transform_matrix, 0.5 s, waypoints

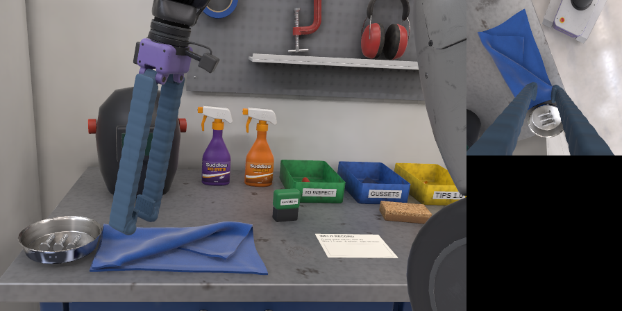R 626 -101 106, 17 9 -98, -28 96 4, 42. Camera 30 349 435, 61 -74 -28, -76 -65 5
matrix: -0.945 -0.279 0.168 0.626 -0.268 0.959 0.089 -0.101 -0.186 0.039 -0.982 0.106; gripper: 0.042

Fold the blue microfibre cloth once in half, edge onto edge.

matrix: -0.636 -0.771 0.028 0.543 -0.770 0.637 0.029 -0.195 -0.040 -0.003 -0.999 0.101
